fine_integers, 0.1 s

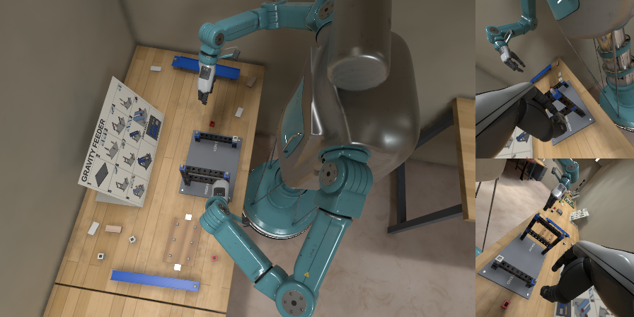R 410 -139 270, 0 0 -100, 25 97 0, 21, tips 15 22 125, 15 73 125, 6 43 74. L 323 224 230, 0 0 -100, -7 100 0, 7, tips 15 -30 124, 15 -61 125, 7 -44 63. Base. Camera 301 484 1282, -2 -36 -93, -100 -8 5
41045,-13937,27028,-3997,-31154,21,2143,1542,2153,12454,1498,7271,12521,644,4321,7370,32322,22371,23050,-1057,31375,-13,695,1525,-3048,12415,1542,-6097,12547,652,-4390,6292,0,0,0

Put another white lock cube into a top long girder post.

41044,-13952,27024,-3998,-31154,17,2185,1552,2163,12456,1512,7319,12543,642,4331,7393,32193,20195,25051,71,31388,4,0,1603,-3776,12222,1655,-5339,12326,643,-4392,6282,0,-3,-2
